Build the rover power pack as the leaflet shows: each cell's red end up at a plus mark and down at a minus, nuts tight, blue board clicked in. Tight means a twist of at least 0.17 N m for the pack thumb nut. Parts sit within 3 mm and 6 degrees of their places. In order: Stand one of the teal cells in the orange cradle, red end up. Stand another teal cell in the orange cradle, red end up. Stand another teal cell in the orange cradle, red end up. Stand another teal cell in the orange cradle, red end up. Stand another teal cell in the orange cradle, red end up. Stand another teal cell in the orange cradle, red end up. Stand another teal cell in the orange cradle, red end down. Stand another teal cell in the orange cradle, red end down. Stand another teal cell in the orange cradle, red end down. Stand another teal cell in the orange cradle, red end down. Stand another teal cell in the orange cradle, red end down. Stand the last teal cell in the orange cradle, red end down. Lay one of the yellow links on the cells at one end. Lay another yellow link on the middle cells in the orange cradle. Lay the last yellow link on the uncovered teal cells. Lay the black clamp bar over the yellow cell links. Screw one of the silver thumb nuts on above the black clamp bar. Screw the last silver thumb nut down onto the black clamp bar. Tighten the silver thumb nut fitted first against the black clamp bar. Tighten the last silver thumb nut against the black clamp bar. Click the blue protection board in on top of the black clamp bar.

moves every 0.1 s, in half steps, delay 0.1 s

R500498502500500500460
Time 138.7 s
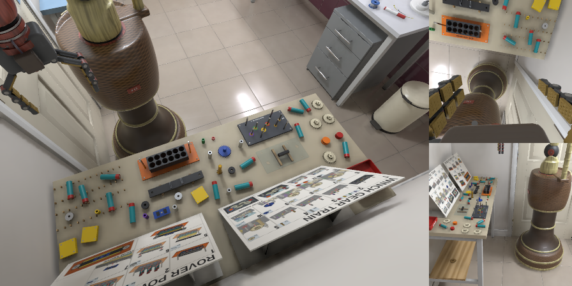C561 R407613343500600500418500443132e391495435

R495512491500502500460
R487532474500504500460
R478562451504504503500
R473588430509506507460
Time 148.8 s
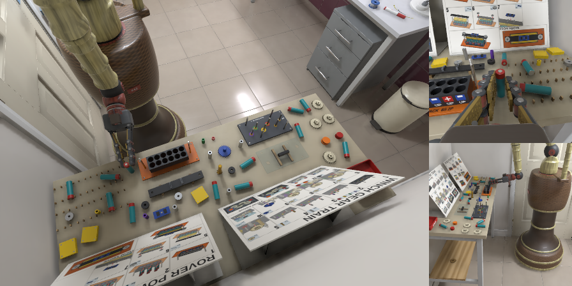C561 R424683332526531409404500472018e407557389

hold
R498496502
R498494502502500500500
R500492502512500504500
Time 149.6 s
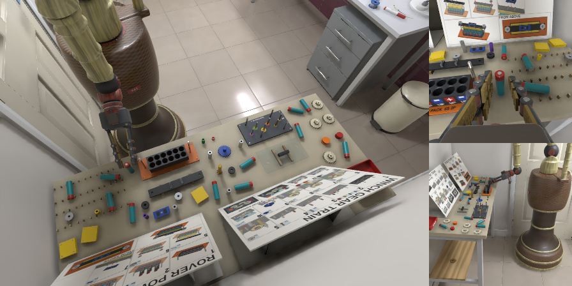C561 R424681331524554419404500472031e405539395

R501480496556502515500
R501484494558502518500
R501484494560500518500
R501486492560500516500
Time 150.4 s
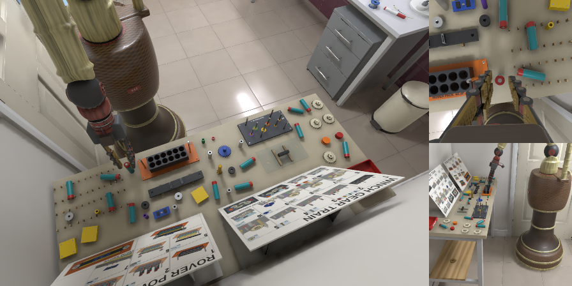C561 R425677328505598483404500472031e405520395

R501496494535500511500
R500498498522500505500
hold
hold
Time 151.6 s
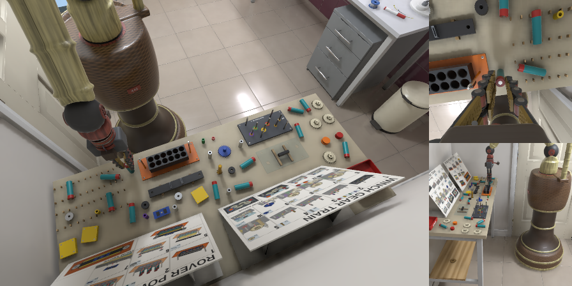C561 R425677327500600500404500472017e407524389

hold
hold
R500492502
R500468502
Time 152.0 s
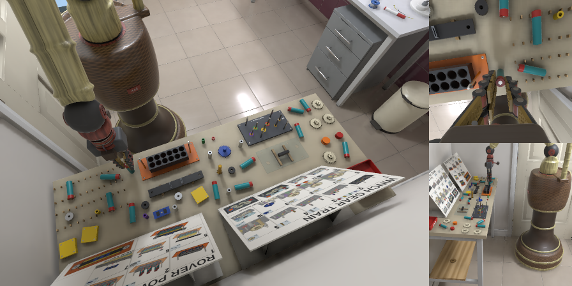C561 R425677327500600500404500472016e407524390

R500438502
R500402502500498500500
R503386506500496500500
R519396509500490500500
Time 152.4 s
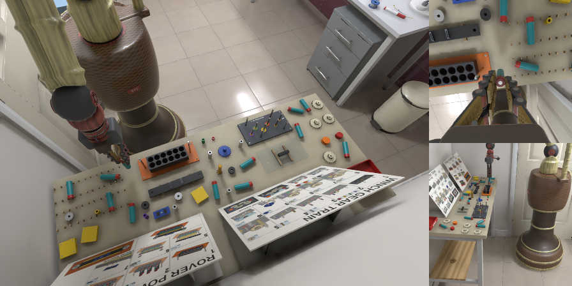C561 R426660327501600499404501471016e405514399

R543424514502484502500
R578460522502476502500
R607482530502470500500
R626494539500464500500
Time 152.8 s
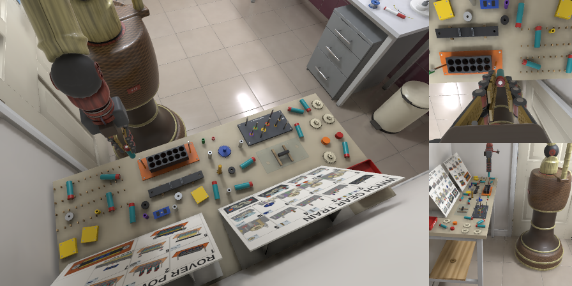C561 R440650331500600500410499456016e410511405

R630496541500462498500
R624502540500464498500
R609510532500470498500
R576536522500478498500
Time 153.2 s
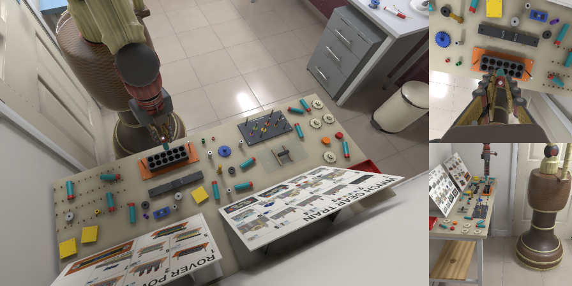C561 R466651339499600499424499435016e422513407

R545560512501486496500
R517572506
R502564500500498498500
R496538501
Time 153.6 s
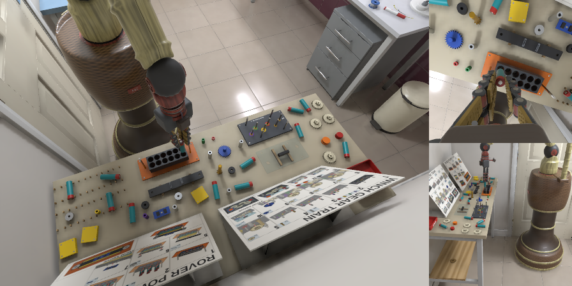C561 R472662341500600500428500430016e427519404

R496512501
hold
hold
hold
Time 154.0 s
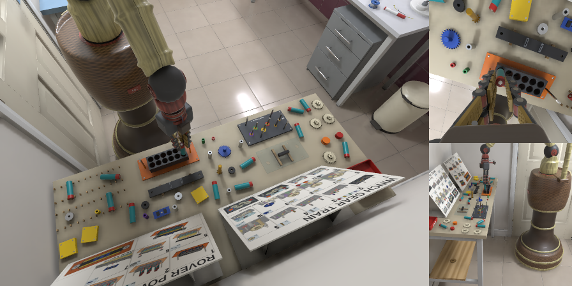C561 R472666341500600500428500430016e429521402

hold
R496498499
R494498499
hold
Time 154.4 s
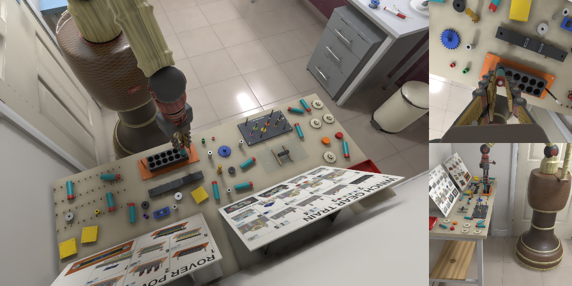C561 R472666340500600500428500430016e429521401

hold
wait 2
R498500502
R498502502
R498506502
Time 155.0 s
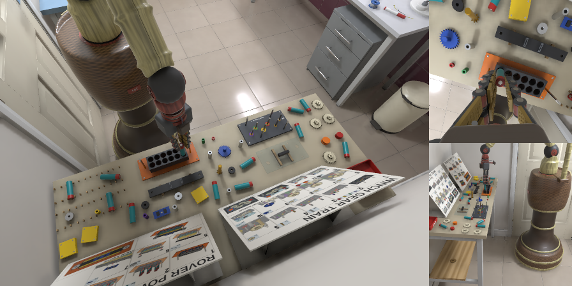C561 R472667341500600500428500430016e429522401

R498506502
R498508502
R496506501
R496506501
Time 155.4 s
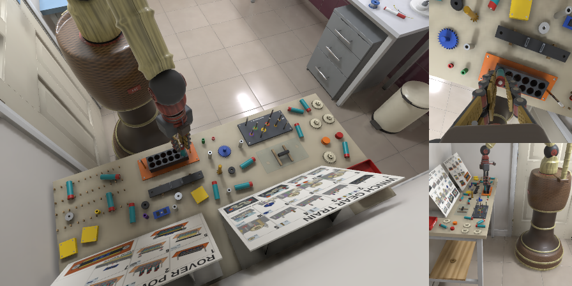C561 R472669341500600500428500430016e429523401

R496506499
R498506500
R498506500
R498506502
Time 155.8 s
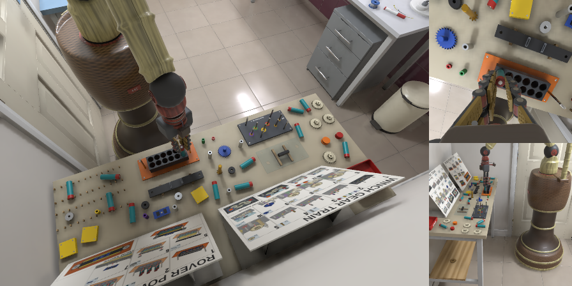C561 R472671341500600500428500430016e430524400

R498504502498500500510
R498500500498500500506
hold
hold
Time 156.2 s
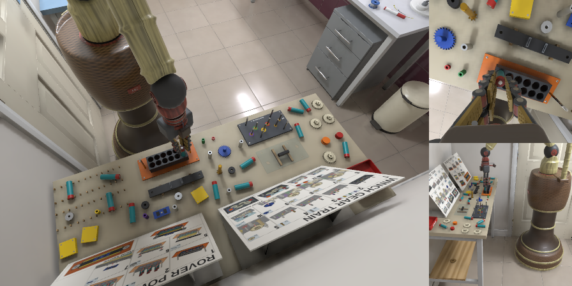C561 R472672341500600499428499431016e430524399

hold
hold
hold
hold
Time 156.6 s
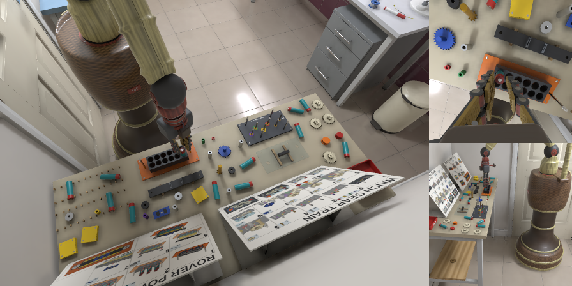C561 R472672340500600499428499430023e430524399

hold
hold
R497496504
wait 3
R494474499
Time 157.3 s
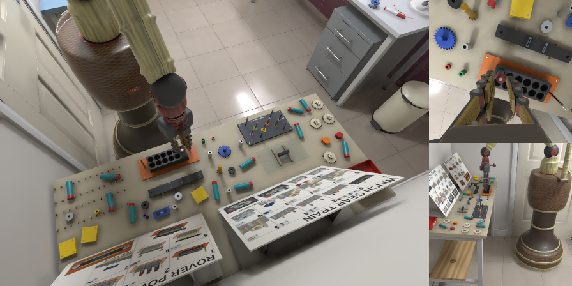C561 R472672341500600499428499431023e430524400

R486452496502502500505
R465444489502504500500
R436458482502508502500
R403476469503512504500
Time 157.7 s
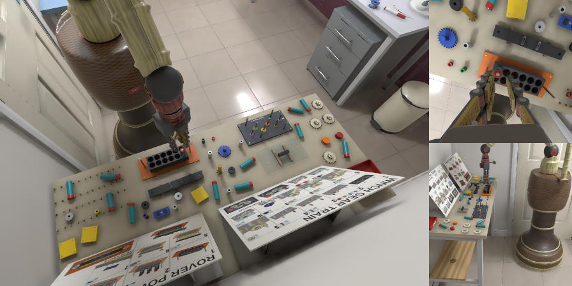C561 R469665340500600500427500431023e427520402

R380490460505516507500
R371498457507516507500
R369498457507516507500
R369498457507516509500
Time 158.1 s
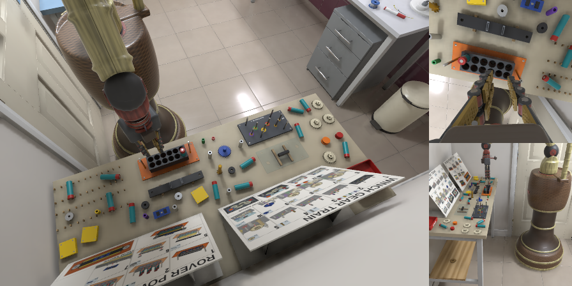C561 R447662332497600503421499439028e417518398

R368498459507514509500
R371496457507514509500
R371496457509514507500
R371498457509514507500
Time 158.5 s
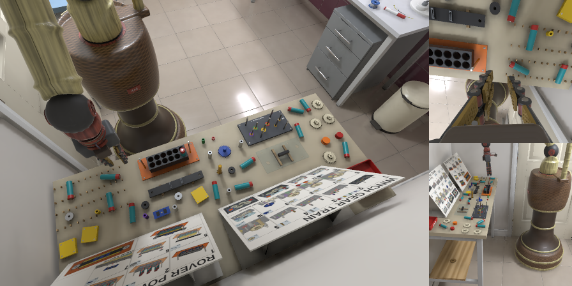C561 R416662322492599511414499449028e402521389

R371500457509514505500
R373498457507514505500
R378502460507514505500
R401518469505510505500
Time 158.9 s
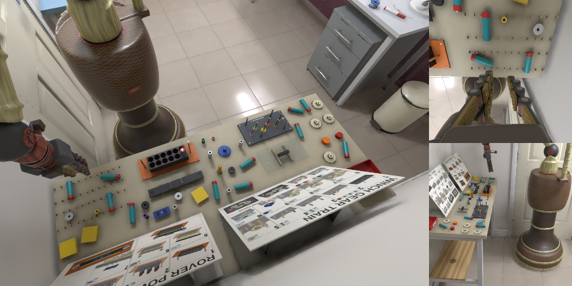C561 R390662313492598518409500458028e390527380

R428536478504508503500
R461548489502504502500
R486550496502500502500
R500534502
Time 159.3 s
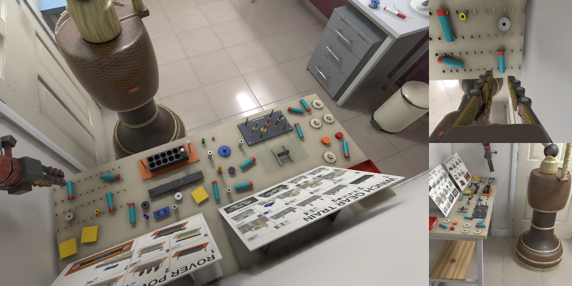C561 R377669308492597522407501463028e385534375

hold
hold
hold
hold
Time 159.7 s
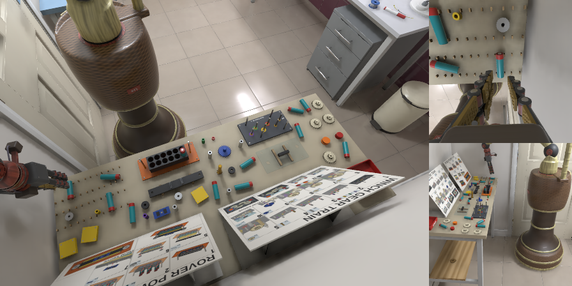C561 R376673308491597523408501462028e385536373

hold
R504498503
hold
R504496503
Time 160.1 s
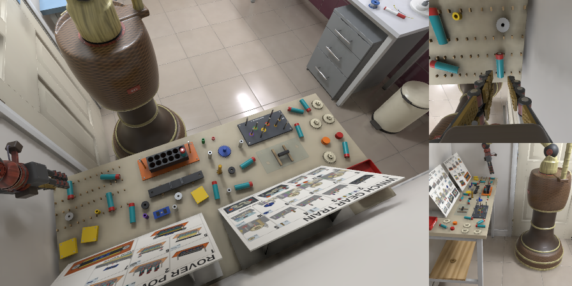C561 R377674308491597523408500462028e385536373

hold
hold
hold
R497528504
R497560506
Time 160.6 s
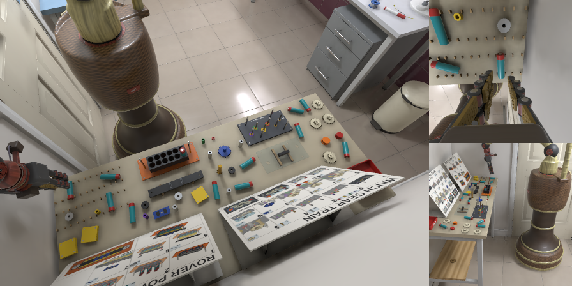C561 R377674308491597522408500462028e385537373

R497574506
R500560502
R501534504
hold
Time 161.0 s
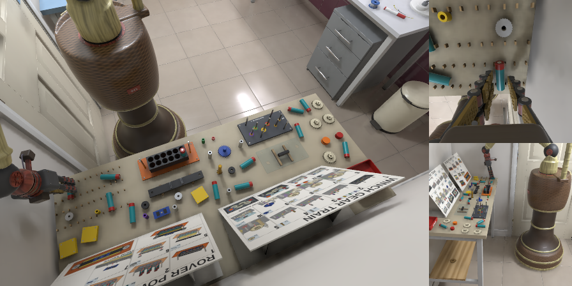C561 R376687308491597523408501462028e385545368

hold
R500496502498500500473
hold
hold
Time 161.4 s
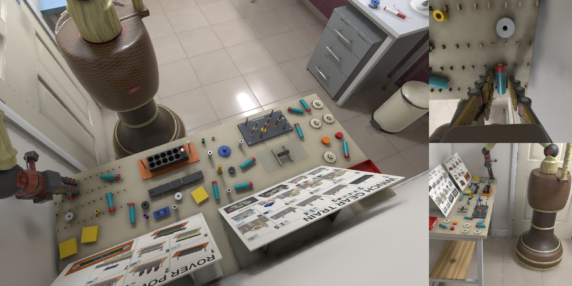C561 R377689308491597522408500462028e385545367

hold
hold
hold
hold
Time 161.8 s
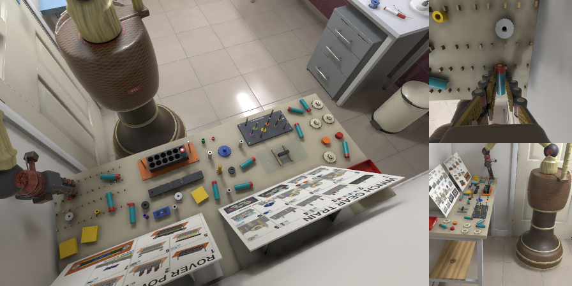C561 R376689308491597522408500462018e385545367

hold
hold
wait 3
R499494504
hold
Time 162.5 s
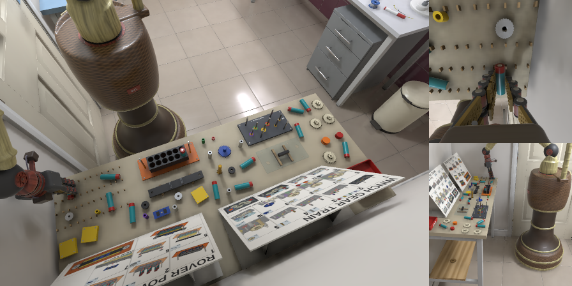C561 R376689308491597522408500462017e385545367

hold
hold
R502474502
R502448502
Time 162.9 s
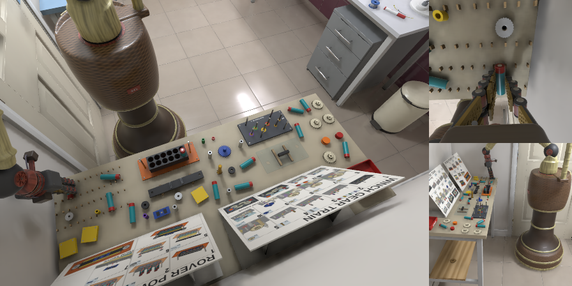C561 R376687309491597522408500462017e385544368

R501414504490502499500
R506400513481504493500
R524404519465506487500
R542428530455506486500
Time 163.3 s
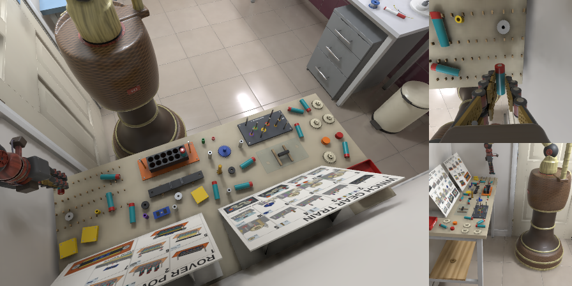C561 R377671309494599512407499464017e384533376

R564458537447504489500
R574480538444502493500
R558494532456502496500
R536498521472500496500e514484528
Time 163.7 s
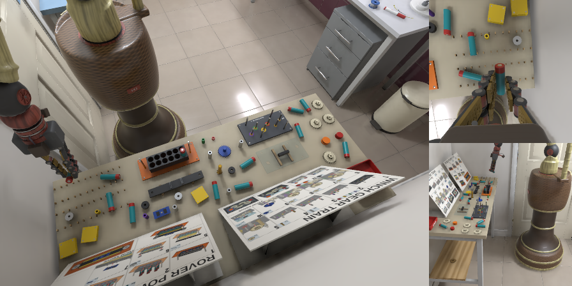C561 R390664316501597474406492468017e388516398

R523500511480500495500e508494513
R521498511482500496500e508498515
R522500515482500496500
R522494515480500497500
